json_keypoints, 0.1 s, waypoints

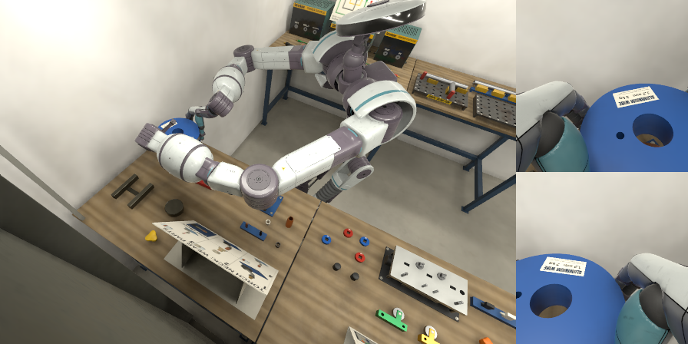R 725 -144 154, 36 16 -92, 41 -91 0, 96, tips -2 3 150, 19 127 151, 3 112 154. L 847 -59 161, -28 -26 -92, -69 72 1, 97, tips 0 -3 150, 19 -128 151, 3 -114 154. Base. Camera 610 757 1000, -15 -58 -80, -98 17 6
{"right": {"points": [681.7, -163.4, 264.0, 700.7, -91.6, 153.4, 748.5, -197.1, 153.8], "thumb": [-2.1, 3.0, 149.8], "index": [19.4, 126.6, 151.2], "middle": [3.2, 112.0, 154.1]}, "left": {"points": [881.2, -27.7, 271.4, 806.7, -16.1, 161.2, 887.7, -101.1, 160.0], "thumb": [-0.4, -3.5, 150.2], "index": [18.6, -128.2, 150.8], "middle": [2.8, -114.4, 154.3]}, "base": [0.0, 0.0, 0.000]}

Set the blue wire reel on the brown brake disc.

{"right": {"points": [688.2, -155.8, 267.2, 708.4, -88.5, 157.3, 754.9, -179.1, 157.6], "thumb": [20.0, 23.0, 153.9], "index": [29.4, 101.6, 155.2], "middle": [6.3, 105.9, 154.1]}, "left": {"points": [863.0, -45.6, 268.3, 792.4, -38.5, 158.5, 860.7, -116.2, 158.4], "thumb": [20.5, -25.5, 153.2], "index": [28.7, -100.2, 155.8], "middle": [5.8, -106.1, 153.5]}, "base": [0.0, 0.5, -0.001]}
